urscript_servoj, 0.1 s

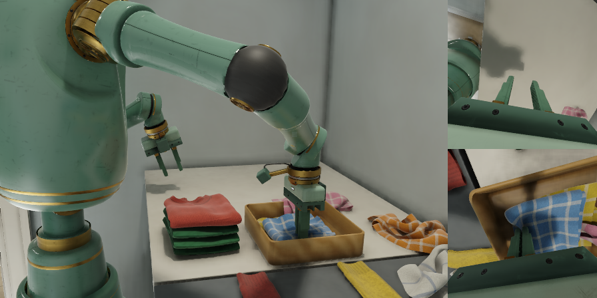R joints 57 72 -83 99 92 -76 78, 381 -428 837, -1 -4 -100, 41 91 -4, 3. L joints 14 14 -49 123 51 -132 -14, 344 68 870, 33 -3 -94, 86 -39 32, 36. Torso joints 379. Base. Camera -233 -977 1222, 58 78 -24, 81 -59 1
servoj([0.9896, 1.2483, -1.4504, 1.7335, 1.6067, -1.3337, 1.3557]) # right
rq_move(249) # right
servoj([0.2501, 0.2414, -0.8528, 2.1472, 0.8824, -2.2982, -0.2405]) # left
rq_move(171) # left
set_torso([0.379])
set_base([0.000, 0.000, 0.0000])

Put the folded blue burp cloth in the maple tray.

servoj([0.9954, 1.2534, -1.4479, 1.7406, 1.6143, -1.3436, 1.3581]) # right
rq_move(242) # right
set_base([0.000, 0.000, -0.0001])
